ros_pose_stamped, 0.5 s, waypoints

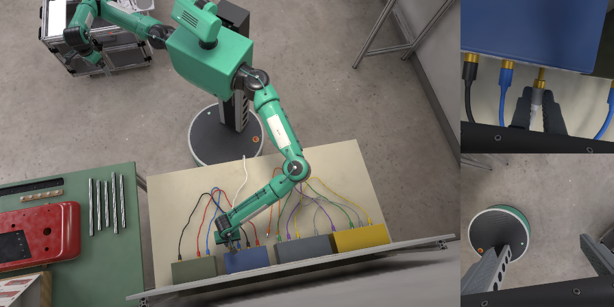R 347 -434 375, 0 0 -100, 0 -100 0, 110. L 672 477 68, 22 20 -96, 69 -73 1, 15. Base. Camera 729 568 1546, -28 -21 -94, -53 84 -3
right_pose: {position: {x: 0.3473, y: -0.4336, z: 0.3749}, orientation: {x: -1.000, y: 0.000, z: 0.001, w: 0.001}}
right_gripper: {position: 0.1100}
left_pose: {position: {x: 0.6725, y: 0.4770, z: 0.0682}, orientation: {x: -0.919, y: -0.365, z: -0.139, w: 0.051}}
left_gripper: {position: 0.0146}
base: {forward: 0.0000, left: 0.0000, turn_left: 0.000}

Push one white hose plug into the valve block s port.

right_pose: {position: {x: 0.3470, y: -0.4342, z: 0.3748}, orientation: {x: -1.000, y: 0.000, z: 0.000, w: 0.001}}
left_pose: {position: {x: 0.6821, y: 0.4858, z: 0.0693}, orientation: {x: -0.919, y: -0.365, z: -0.140, w: 0.051}}
left_gripper: {position: 0.0000}
base: {forward: -0.0001, left: -0.0001, turn_left: 0.000}
